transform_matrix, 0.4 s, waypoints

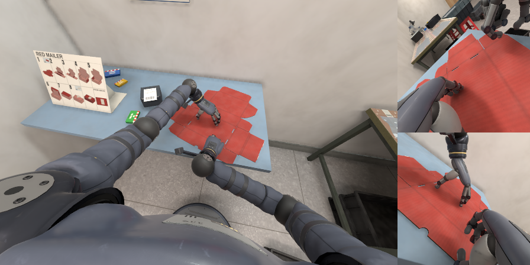R 428 36 837, 26 -4 -96, 95 -15 26, 17, tips 17 24 107, 17 69 108, 6 43 75, -10 40 66, -22 39 60. L 613 89 815, 0 -3 -100, 15 99 -3, 96, tips 15 12 122, 21 -106 124, 4 -106 125, -13 -107 122, -28 -104 102. Base. Camera 118 18 1405, 56 14 -82, 24 -97 0
right matrix: 0.151 0.953 0.263 0.428 0.989 -0.146 -0.036 0.036 0.004 0.265 -0.964 0.837; gripper: 0.017; thumb: 0.017 0.024 0.107; index: 0.017 0.069 0.108; middle: 0.006 0.043 0.075; ring: -0.010 0.040 0.066; little: -0.022 0.039 0.060
left matrix: -0.988 0.155 0.003 0.613 0.154 0.987 -0.032 0.089 -0.008 -0.032 -0.999 0.815; gripper: 0.096; thumb: 0.015 0.012 0.122; index: 0.021 -0.106 0.124; middle: 0.004 -0.106 0.125; ring: -0.013 -0.107 0.122; little: -0.028 -0.104 0.102
base: 0.000 0.000 0.000

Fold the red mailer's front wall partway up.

right matrix: 0.014 0.932 0.362 0.415 1.000 -0.016 0.004 0.011 0.009 0.362 -0.932 0.836; middle: 0.006 0.043 0.074; ring: -0.010 0.041 0.066; little: -0.021 0.039 0.060
left matrix: -0.988 0.153 -0.005 0.612 0.153 0.988 -0.030 0.089 0.000 -0.031 -1.000 0.807; thumb: 0.016 0.008 0.123; middle: 0.003 -0.106 0.126
